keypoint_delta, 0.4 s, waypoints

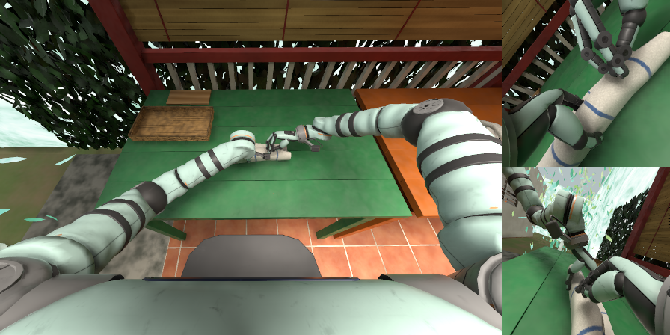R 71 520 381, -54 78 -32, -83 -43 35, 0, tips 11 43 101, 18 37 104, 3 40 104. L -11 572 396, 0 100 -5, -2 -5 -100, 48, tips 14 -15 104, 18 -77 107, 3 -74 105. Base. Head 0 55. Camera 608, 0 86 51, 100 0 0

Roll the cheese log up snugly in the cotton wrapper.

R500500500t506524484i497480488m502491495 L501508536498474451498502417t500491499i500502500m501511499 B500499500 E500500
